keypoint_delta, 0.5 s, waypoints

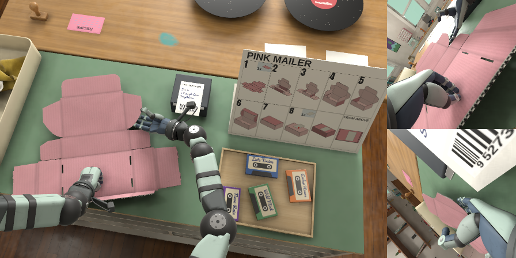R -167 1018 485, -84 -39 38, -36 92 17, 81, tips 14 17 91, 21 113 90, 4 114 97, -14 109 94. L -283 1084 270, 0 100 0, 0 0 -100, 2, tips 12 -31 104, 17 -45 105, 3 -47 105, -10 -47 102. Base. Camera 1100, 1 92 38, 100 -1 0

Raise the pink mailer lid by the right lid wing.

R498507498501487463499477497t499500500i500498500m500499500r501504495 L500505498501500496501500505t501499500i500495501m500499500r500499500 B500500500
